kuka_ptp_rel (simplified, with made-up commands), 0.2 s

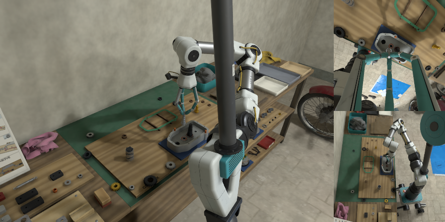R joints 154 62 -107 125 -57 102 -19, 356 -225 214, 3 -4 -100, -16 -99 4, 5, tips 0 -10 199, 7 4 199, -8 4 199. Torso joints 186. Base. Camera -153 603 872, 49 -67 -56, -79 -61 3

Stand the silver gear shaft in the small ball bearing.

PTP_REL {A1 -0.03, A2 -0.45, A3 0.01, A4 -0.07, A5 0.11, A6 -0.16, A7 0.26}
GRIP(0.0)
SET_base({forward -6.8, left -23.1, turn_left 0.49})
